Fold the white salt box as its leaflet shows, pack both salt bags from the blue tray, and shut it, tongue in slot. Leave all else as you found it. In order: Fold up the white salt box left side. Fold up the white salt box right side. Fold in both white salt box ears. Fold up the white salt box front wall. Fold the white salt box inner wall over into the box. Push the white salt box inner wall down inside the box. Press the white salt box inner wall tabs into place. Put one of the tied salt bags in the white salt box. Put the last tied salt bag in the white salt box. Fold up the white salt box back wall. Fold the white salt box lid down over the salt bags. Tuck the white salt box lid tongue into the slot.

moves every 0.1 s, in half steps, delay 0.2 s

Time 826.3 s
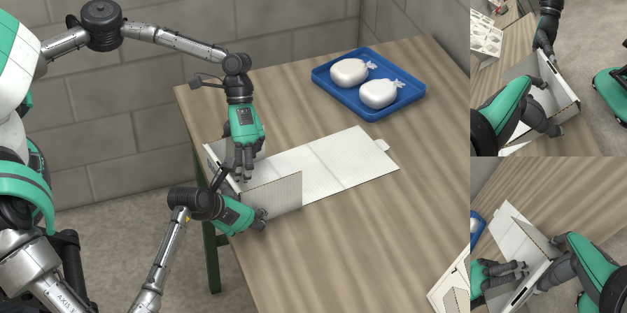C541 R487798552507549587574556463096t515488623i523604625m506605626r490540566l479539560e431780444 L483797583479598502466491594094t515508623i523403626m506395625r490460566l479461559e411736636

Li500503501
Lt500497500i500502500
hold
Rt501501500 Li501499500
Rm501498500 Lt499498501i501502501
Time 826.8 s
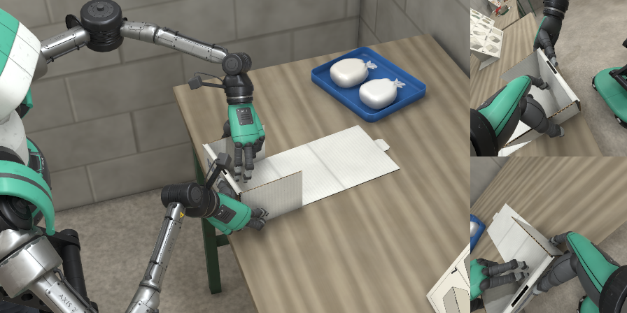C541 R487798553511550586574554460096t514488623i524605624m506606625r490540566l479539560e431781445 L483797583479598502466491594094t516508623i523405627m506395625r490460566l479461559e411736636

Li501501501
Li501499500
Ri500500499 Lt500498500
Li501497499
Rt501500500 Li501497499
Li501496499
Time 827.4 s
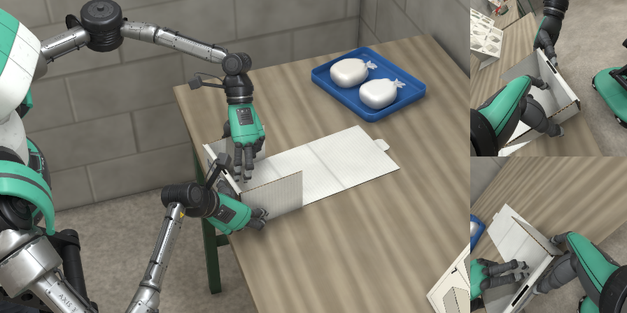C541 R487798553511550586574554460096t515489623i524606624m507606625r490540566l479539560e431781445 L483797583479598502466491594094t515508623i523404627m506395625r490460566l479461559e411736636

Rt502501500m500497501
Ri500502499 Li501497499
hold
Ri500503498
Rt502502500 Li500499500
Rt502504501i500504498 Li500501500
Li500501500
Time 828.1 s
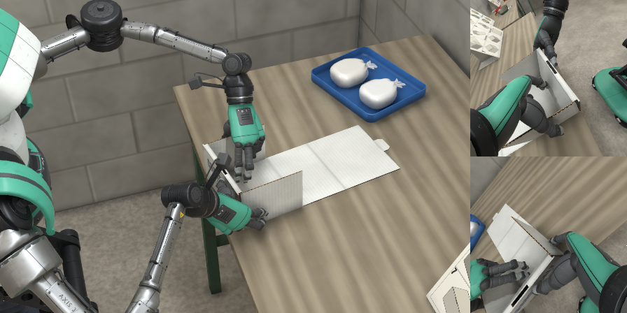C541 R487798553511550586574553460096t515489623i524605624m507606625r490540566l479539560e431781445 L483797583479598502466490594095t515507623i523401626m506395625r490460566l479461559e411736636

Rm500496500
Ri501504498 Li501501500
Ri501504498 Li501502501
Ri501504498 Li500503501
hold
Rm499496501 Li500503501
Ri500504497
Rm500495501
Li501501500
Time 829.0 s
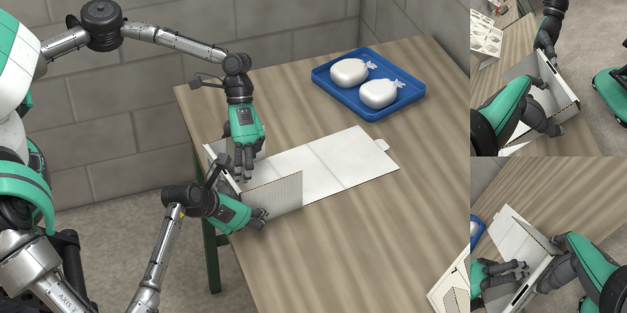C541 R487798553511550586574553460096t515490623i524606624m506606625r490540566l479539560e431781445 L483797583479598502466491594093t515507623i523403627m506395625r490460566l479461559e411736636

Rm500495502 Li501500500
hold
Ri501500500m500494501 Li501499499
Ri500499500m500494501 Li501498499
Ri500499501
hold
Lt501500500i501499500
hold
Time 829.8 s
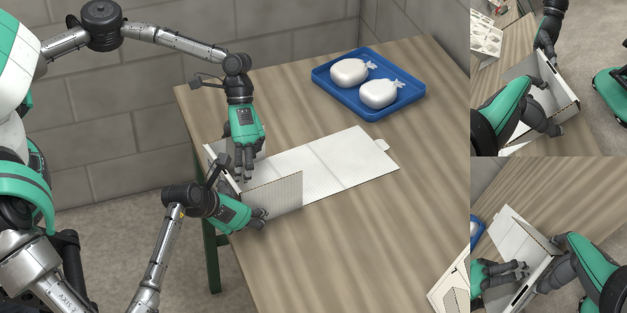C541 R487798553511550586574553460096t515490623i524606624m506606625r490540566l479539560e431781445 L483797583479598502466490594093t515507623i523403626m506395625r490460566l479461559e411736636

Li501500500
Ri500499501 Lt500499500
Li501501500
Ri500498501
Lt499500500
Li500502501
Rm500494500
hold
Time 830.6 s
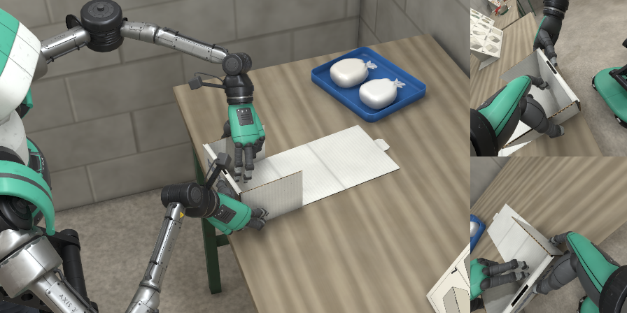C541 R487798553511550586574553460096t515490623i524605624m506606626r490540566l479539560e431781445 L483797583479598502466490594093t516507623i523404626m506395625r490460566l479461559e411736636

Lt499499500
Rm501495501
hold
Li500499500
Ri499498501
Li500498499
Rt501503500 Li501498499
Rm500495501 Li501497499
Li501498500
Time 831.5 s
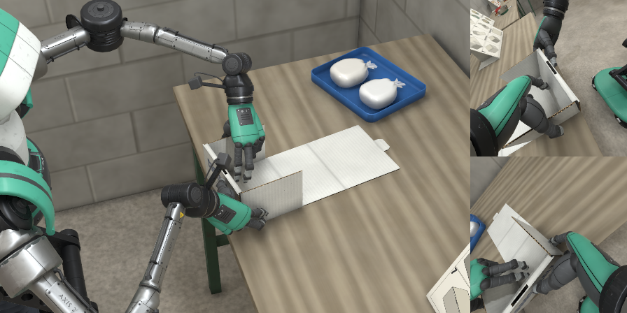C541 R487798553511550586574553460096t515490623i523605625m507605625r490540566l479539560e431781445 L483797583479598502466491594093t515507623i523404627m506395625r490460566l479461559e411736636

Rt502503501
Rm500495501
hold
Ri500499500 Li501498499
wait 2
Li501499500
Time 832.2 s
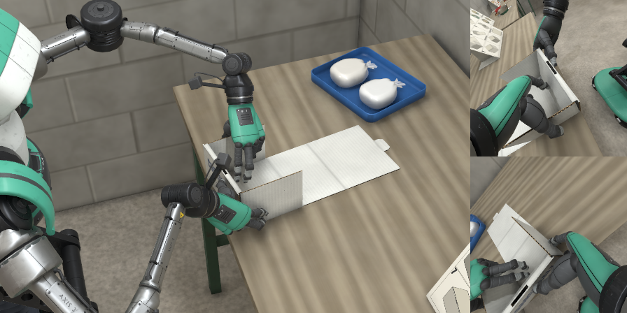C541 R487798553511550586574553460096t515491623i523604625m506605625r490540566l479539560e431781445 L483797583479598502466490594094t515507623i523403627m506395625r490460566l479461559e411736636

Rt502502501i500501500
Li501500500
hold
Rt503502500m500496500
Li500501500
Ri501500500
Rm500496501 Lt501500500
Rt502502501 Li501501501
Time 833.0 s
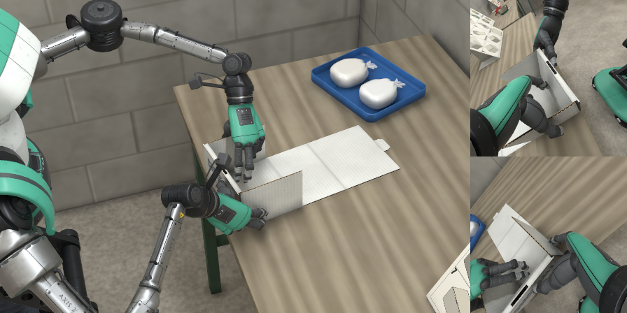C541 R487798553511550586574553460096t515491623i524605625m506605625r490540566l479539560e431781445 L483797583479598502466491594094t515507623i523402626m506395625r490460566l479461559e411736636

Rm500496501 Li501502501
Rt502503501
Rt502502500
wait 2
Ri499500500 Li501500500
hold
Li500499499
Ri500499500
Li500499499
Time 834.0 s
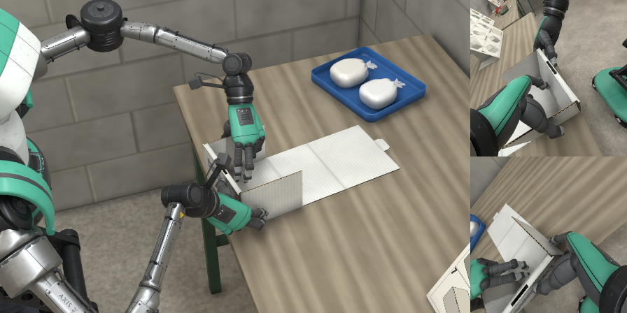C541 R487798553511550586574553460096t515491623i523605624m506605625r490540566l479539560e431781445 L483797583479598502466491594094t516508623i523403627m506395625r490460566l479461559e411736636

Li500502501
hold
L499500498499502503500i500503501
L498500496499506503500i501500500
Rt503502501m500497501 L496500495499510503500
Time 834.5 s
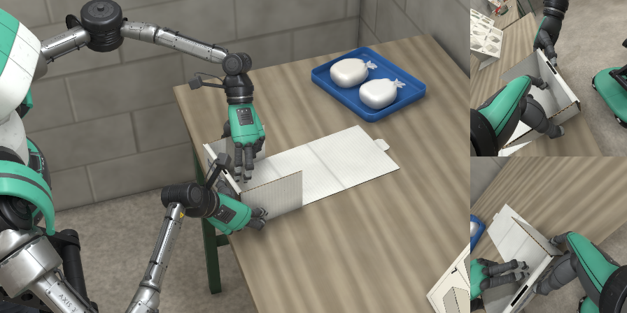C541 R487798553511550586574553460096t515491623i523604625m506605625r490540566l479539560e431781445 L483797583479598502466491594094t516508623i523404627m506395625r490460566l479461559e411736636

Ri501502499 L494500496498512505500t500499500
L493500495496514506500
Rt503502500 L493500495496514506500e513498485
R502500504 L494498496498514505500
R503500505 L495498498498514505500i502499500
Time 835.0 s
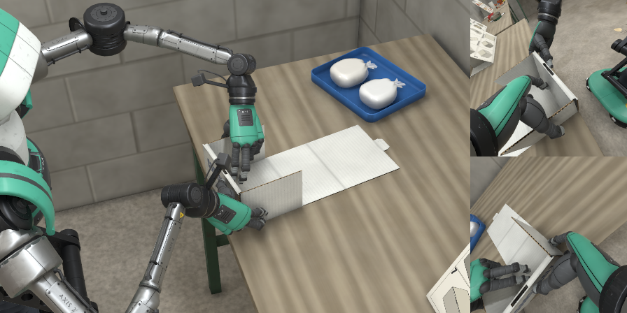C541 R487798553511550586574553460096t515491623i524604625m506605626r490540566l479539560e431781445 L481797583475597502476492597094t517508622i523404627m506395625r490460566l479461559e412738634

R503500505m499498500 L494500496496514506500
R504500505i500503499 L493500495496514506500
R504500505m500498500 L491498495498514505500
R506500504i501503498 L491498495498514505500t497499501i506498500
R506502504 L491500495496512506500t496499501i508498500
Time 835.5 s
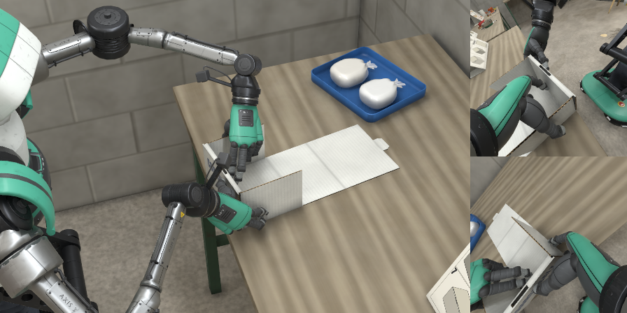C541 R487798553511550586574553460096t515490622i523605625m505605625r490540566l479539560e431782446 L480796583472596502486494599094t519508622i519404627m506395625r490460566l479461559e415738630

Lt496498500
Ri500504498m501499500 L493500495t496497500i510498499
L493500495499508503500t495497500i510497499
Li511497499
Ri501505498m501500501 Li511499500
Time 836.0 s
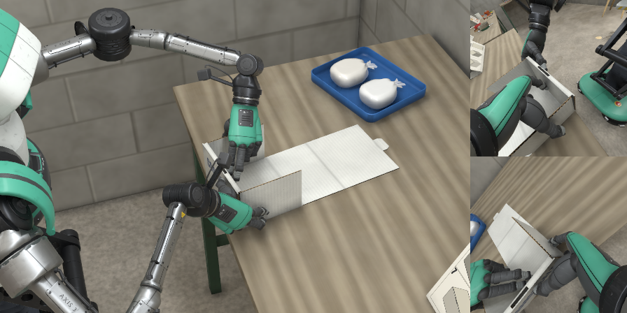C541 R488798553510550586575553460096t514489622i524604625m506604625r490540566l479539560e432782446 L480796583471596502489495599094t518508623i519403626m506395625r490460566l479461559e416738629

Rt505503501i501505497 Lt495499500
Ri501505497m501499501 Li510500501
Ri500502499 Lt495499500i510500500
Ri500499500 Li510498499
Rm501499500
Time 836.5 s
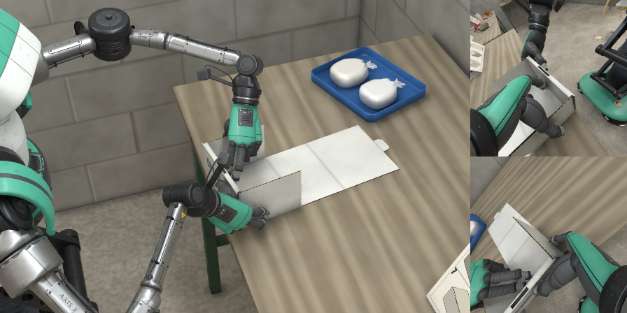C541 R487798553510550586575553461096t514489622i524606624m506606625r490540566l479539560e432782446 L480796583471596502489495599094t517508623i522404627m506395625r490460566l479461559e416738629

R505500502 Lt495498500i509493497
Rm501499500 Li509491497
Li508489496
Lt496499500i508487495
Li508486495
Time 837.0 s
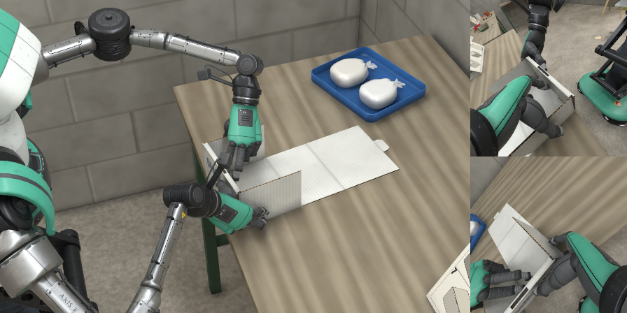C541 R488798553510550586575553460096t514488622i524604625m507605625r490540566l479539560e432782446 L480796583471596502490495599093t515508623i525405627m506395625r490460566l479461559e416738629

Lt497499500i508484494
Ri500502499 Li508483494
Rm500499500 Lt498499500i508482493
Lt499499500i507482492
Li507483492
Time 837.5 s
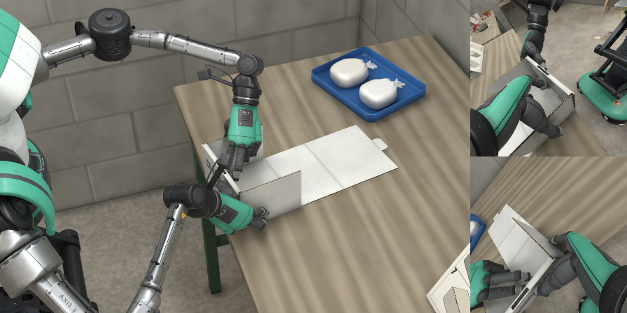C541 R488798553510550586575553461096t513488622i524604625m507606625r490540566l479539560e431782446 L480796583470596502490494599094t514507623i525401627m506395625r490460566l479461559e416738629

Li507483492
Rm499498501r501500500 Lt500500501i507484492
Li507483492
Lt500499500
Lt500498500i507485493
Li507486493
Ri500503498r499500500
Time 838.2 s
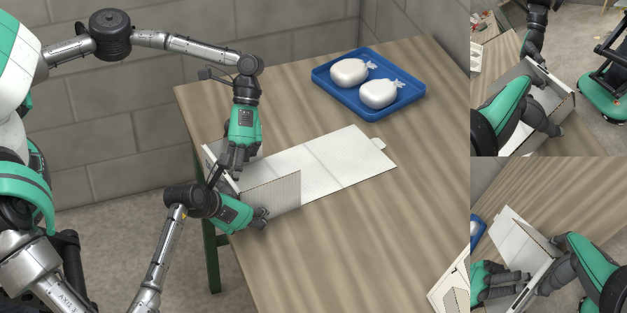C541 R488798553510549586575553461096t512489622i523604625m506606626r491540566l479539560e431782445 L480796583470595503490494599096t515508623i524394624m506395625r490460566l479461559e416738629

Rm500498500 Li507488494
Li507490495
Ri501504498 Li507491495
Rt508504501 Li507492496
Ri501505497
Li507493496
hold
Ri500501499m500497500 Li508494497
Ri500499500
Li508494497
L495500494499506503500i508495498
Rm500498501
Rr500499500 Li508496498
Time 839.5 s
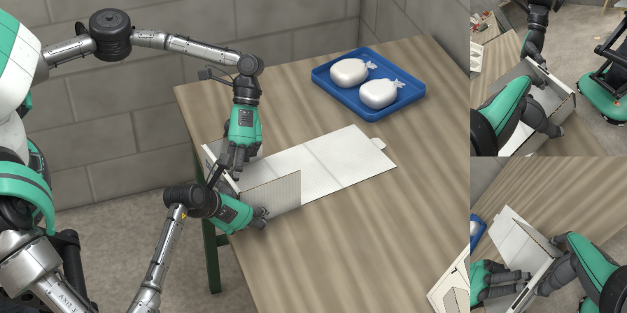C541 R488798553510549586575553461096t512489622i524604625m506605625r490540566l479539560e431782445 L480796583470595502490495599096t516509623i523393624m506395625r490460566l479461559e416739629

L495500494
Ri500502499 Li508497499
hold
Li508498499
Rt508504501r500501500 Li508498499
Li508498499
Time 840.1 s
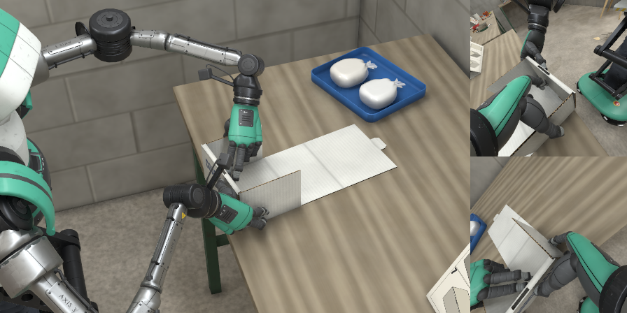C541 R488798553510550586575553461096t512489622i524604625m506605625r490539566l479539560e431782446 L480796583470595502490495599096t516509623i523393624m506395625r490460566l479461559e416739629

Ri500503499 Li508499499
hold
Li508499499
hold
Ri500499500
Rt509503501
hold
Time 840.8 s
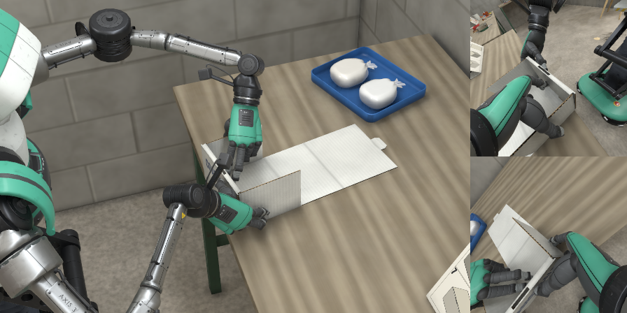C541 R488798553510550586575553461096t512489622i524606624m506606625r490540566l479539560e431782446 L480796583470595502490495599096t516509623i524396625m506395625r490460566l479461559e416739629

Lt498498501
hold
Ri500502499r500500501 Li507496499
Lt498496501
Lt498495501
hold
Ri500503499 Lt498497500
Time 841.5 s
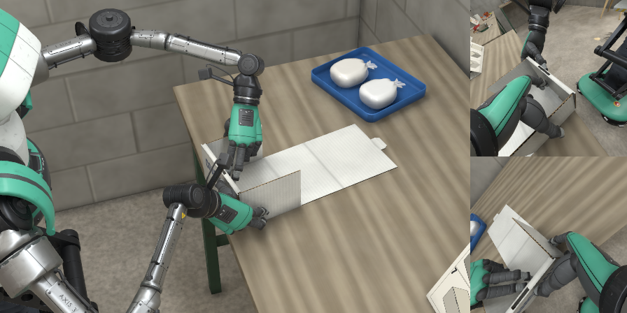C541 R488798553510550586575553461096t512488622i524604625m506605625r490540566l479539560e431782446 L480796583470595502490495599096t515510623i524395624m506395625r490460566l479461559e416739629

hold
Lt499498501i506498499
Rr500500499 Lt499498501
Ri501500500m501497500
Ri500499500
Lt499497501i506500500
Rm500498500 Lt499497500i506501500
Li505503501
Ri500502499 Li505504501
Li505505502
Rr500500501 Li505506502
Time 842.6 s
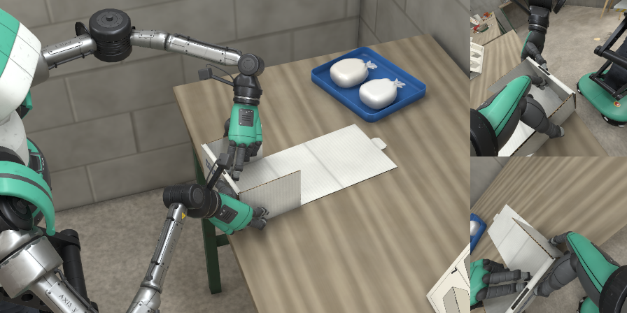C541 R488798553510550586575553461096t513488622i524604625m507605625r490540566l479539560e431782446 L480796583470595501490495599096t516509623i524395624m506395625r490460566l479461559e416739629

Li504506502
Rm499498500 Lt498498501i504506501
Ri500503499
Rm499498501
Lt499496501i503501501
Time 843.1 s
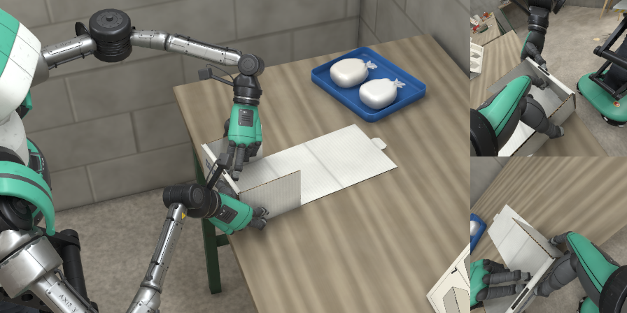C541 R488798553510550586575553461096t513488622i524604625m506605625r490540566l479539560e431782446 L479796583470595502491495599096t515510622i524402626m506395625r490460566l479461559e416739629

Rm500498501
Ri501500500 Li502501500
Ri500499500r500500499 Li502500499
Lt500499500i502498499
Lt500499500i502493498
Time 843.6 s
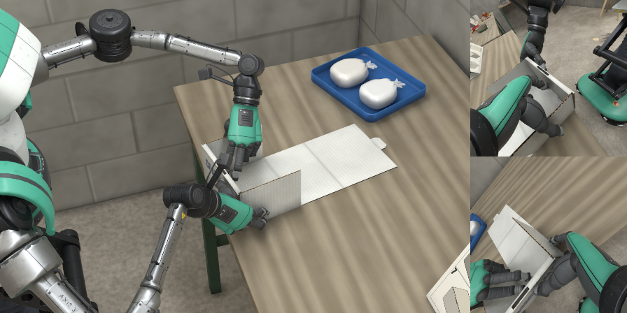C541 R488798553510550586575553461096t513489622i524605624m506606625r490540567l479539560e431782446 L479796583469595502491495599093t515508623i524405627m506395625r490460566l479461559e416739629

Li503491497
Li503488496
Li503487496
Ri500501499 Li503485495
Rt509503501 Li503484494
Li503483494
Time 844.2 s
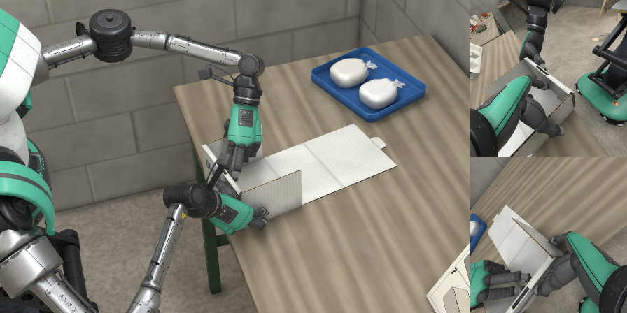C541 R488798553510550586575553461096t513489622i524604625m506606625r490540566l479539560e431782446 L479796583469595502492495600093t515507623i524404627m506395625r490460566l479461559e416739629

Ri500502499 Li504483494
Li504485494
Li505487494
Rm500497500
Li506489495
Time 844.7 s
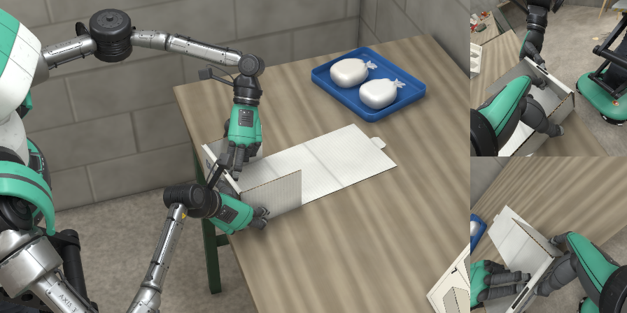C541 R488798553510550586575553461096t513489622i524604625m506606625r490540566l479539560e431782446 L479796583470595503491495599096t515507623i522395624m506395625r490460566l479461559e416739629

Li506490496
Lt500499500i506493498
Lt500499500i506496499
Li507498499
Ri500503499 Li507500500
Rm499497501 Li506502501
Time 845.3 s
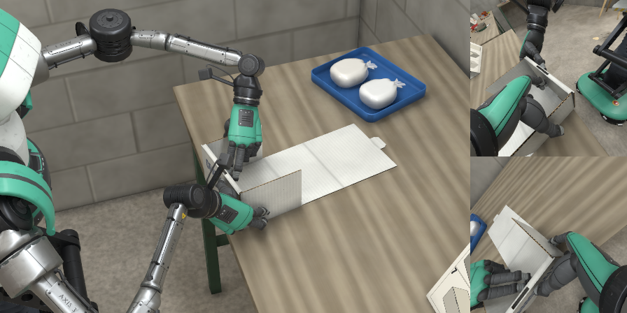C541 R488798553510549586575553461096t513489622i524604625m507605625r490540566l479539560e431782446 L480796583470595503491494599096t516507623i522394624m506395625r490460566l479461559e416739629

Ri500503498 Li506503501
Ri500501499 Li506504501
Ri499500500 Lt498499501i506505502
R506500504i500501500 L495502494i505505502
R509500505e508494507 L494502492t498497501i505506502
R510500506 L492502493i505505501
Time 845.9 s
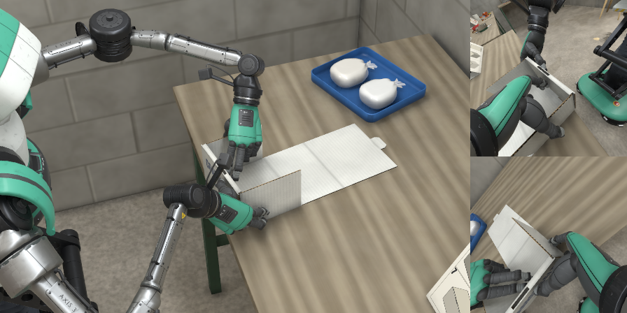C541 R488798553510550586575553461096t513489622i523605625m506605625r490540566l479539560e431782446 L480796583470595502491495599096t516511622i523399625m506395625r490460566l479461559e416739629

R510500506 L492502493
R510500506i500499500 L490504494
R510500506r500500501 L492502493
R508500507m501498500
Li506500500
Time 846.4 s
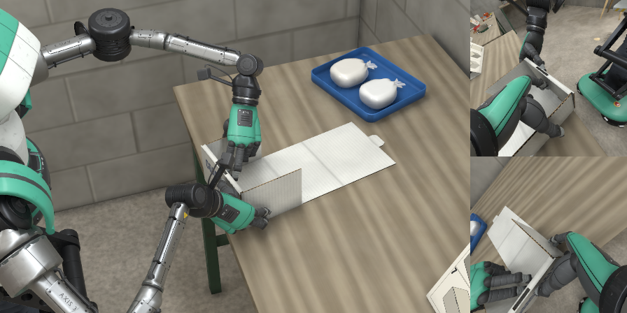C541 R489798553509549586575553461096t511488622i524605625m506605625r490540566l479539560e432781446 L479796583470595501490496599095t516509623i523403627m506395625r490460566l479461559e416739629

hold
Lt498498500
Rr499500501
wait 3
Li506499500
Rr500501500
Lt497498500i507499500
hold
Rt512504501 Li507498499
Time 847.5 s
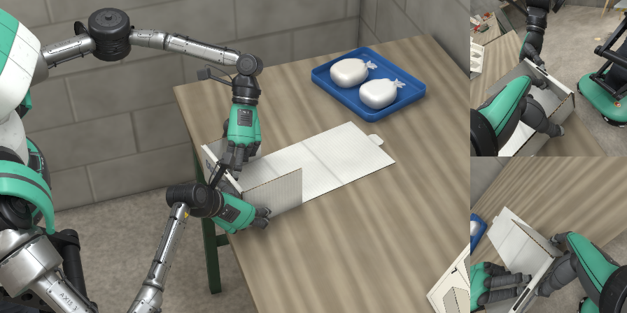C541 R489798554509549586575553461096t511488622i524605624m507605625r490540566l479539560e432781446 L479796583470595501490496599094t516508623i523404627m506395625r490460566l479461559e415739630

hold
Rm499499500r501500500 Li507497499
Rm499499501 Li507498500
Rt512503502
Li507498499
Rr500500501 Lt498498501i507497499
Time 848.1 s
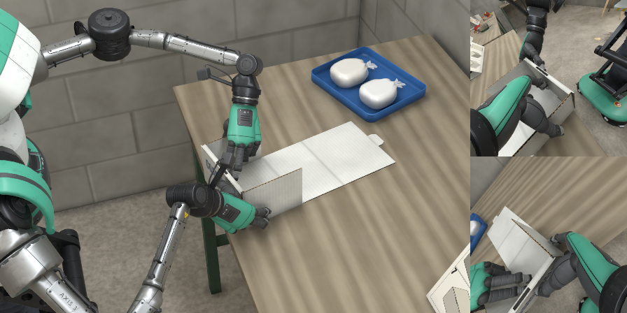C541 R489798554509549586575553462096t511489622i524605624m506606625r490541566l479539560e432781446 L479796583470595501490495599094t515508623i523403627m506395625r490460566l479461559e415739630

hold
Rt513505502m500499500r499500501 Li507498500
Lt498497500i508497499
hold
Li508496499
Rt512505501m501499499 Lt498497501i508497500
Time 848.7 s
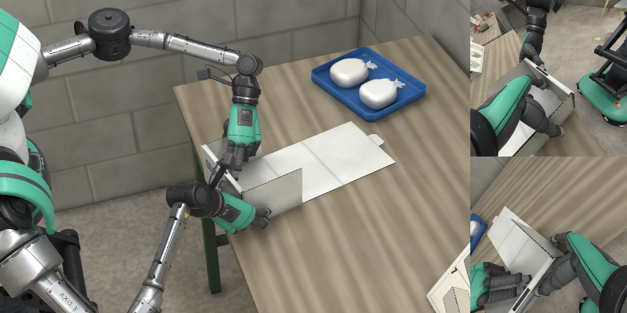C541 R489798554509549587575553462096t511487622i524605624m506605626r490540567l479539560e432781446 L479796583470595501490495599095t515509623i523404627m506395625r490460566l479461559e415738630

hold
Rr500500499 Li508496498
Rt511504501 Lt498497501i508495498
Rt508504501m500499501r500499499 Lt498497500i508494498
Rt509503501 Li508496499
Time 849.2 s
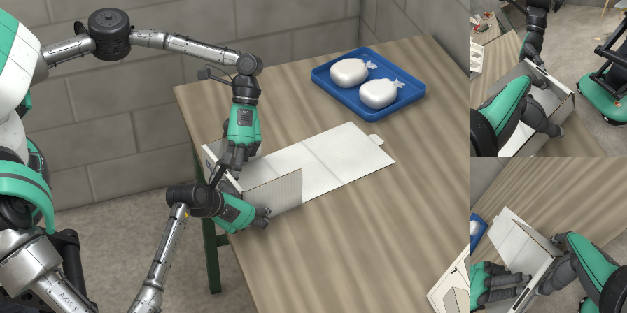C541 R489798554509549587575553462096t511489622i524605624m507605625r490540566l479539560e432781446 L479796583470595501490495599095t515509623i523404627m506395625r490460566l479461559e415738630

Rt509503501
Rt509504501
Lt498499500
Rm499499500 Li508497499
hold
Rm499498500
Rr500501500 Li508498500
Li508499500
hold
Rm500498501 Li508497499
Rr500500501
Li508498500
Rt510504501
Li508497499
hold
